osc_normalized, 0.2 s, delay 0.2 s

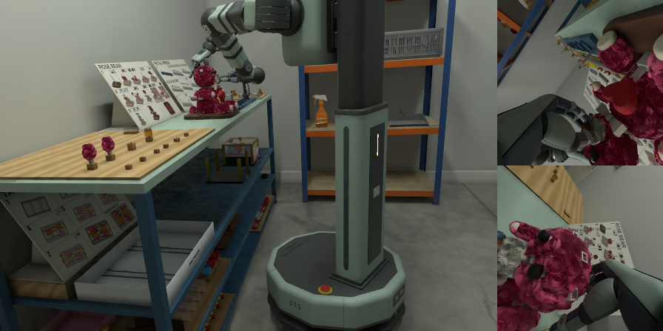R 687 0 965, 24 -4 -97, 18 98 1, 61, tips 12 -10 103, 13 89 104, 5 37 62, -8 34 55. L 567 -28 944, 87 49 1, -49 87 -1, 13, tips 13 -26 105, 20 -51 105, 5 -52 105, -8 -37 47. Base. Camera -654 1120 1026, 66 -69 -28, -73 -68 -7

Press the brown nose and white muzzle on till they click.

[0.000, 0.000, 0.000, 0.000, 0.000, 0.000, -0.52, 0.000, 0.000, 0.000, 0.000, 0.000, 0.000, 0.000, 0.000, 0.000, 0.000, 0.000, 0.000, 0.010, 0.007, -0.001, 0.000, 0.000, 0.000, 1.00, 0.000, 0.000, 0.000, 0.000, 0.000, 0.000, 0.000, 0.000, 0.000, 0.000, 0.000, 0.000, 0.000, 0.000, 0.000]
